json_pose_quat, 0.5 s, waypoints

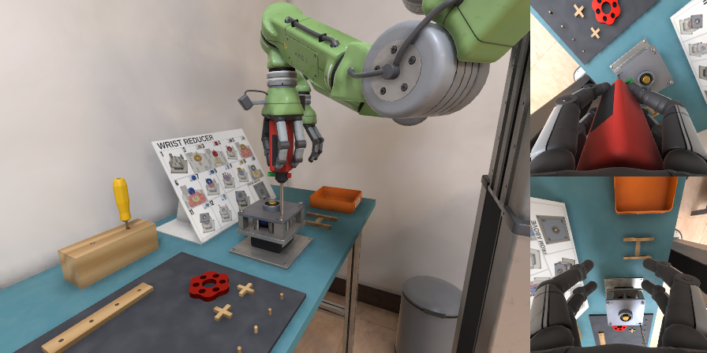R 376 -202 194, 0 1 -100, -100 1 0, 69, tips 18 -43 147, 18 43 147, -18 43 147, -18 -43 147. L 306 58 231, 0 0 -100, 77 -63 0, 21, tips 20 19 145, 18 -18 145, -18 -15 145, -18 17 146. Base. Camera 47 582 350, 48 -84 -25, -87 -50 -2
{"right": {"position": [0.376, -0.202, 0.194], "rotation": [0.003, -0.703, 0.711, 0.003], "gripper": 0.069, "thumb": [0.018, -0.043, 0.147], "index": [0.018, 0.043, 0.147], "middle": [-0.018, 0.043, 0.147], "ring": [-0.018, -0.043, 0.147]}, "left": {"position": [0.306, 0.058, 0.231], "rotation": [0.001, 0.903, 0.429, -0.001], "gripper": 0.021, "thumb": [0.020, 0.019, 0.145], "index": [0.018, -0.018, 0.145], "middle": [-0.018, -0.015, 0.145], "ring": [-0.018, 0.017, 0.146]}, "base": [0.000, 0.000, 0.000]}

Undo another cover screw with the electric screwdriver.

{"right": {"position": [0.376, -0.203, 0.194], "gripper": 0.070}, "left": {"position": [0.304, 0.059, 0.220], "rotation": [-0.002, 0.903, 0.429, -0.002], "gripper": 0.006, "thumb": [0.019, -0.011, 0.129], "index": [0.018, 0.026, 0.117], "middle": [-0.018, 0.026, 0.117], "ring": [-0.018, -0.026, 0.117]}}
